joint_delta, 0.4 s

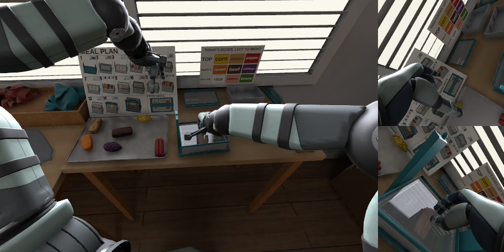R joints 134 -11 49 92 29 4 -9, 527 126 70, 13 7 -99, 87 48 15, 12, tips 13 27 104, 20 52 105, 5 52 105, -8 34 55. L joints 156 38 40 92 62 -19 -37, 539 298 231, -1 0 -100, -100 -10 1, 56, tips 12 8 104, 12 -86 105, 5 -37 62, -8 -34 55. Torso joints 641. Base. Head 21 46. Camera 127 30 516, 65 25 -72, 35 -94 0

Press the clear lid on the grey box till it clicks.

R525508510501507475500502t499498501m500499500r500500499 L503501501503502500501499t500500500i500500500m500500500r500500500 B500500500 E500500
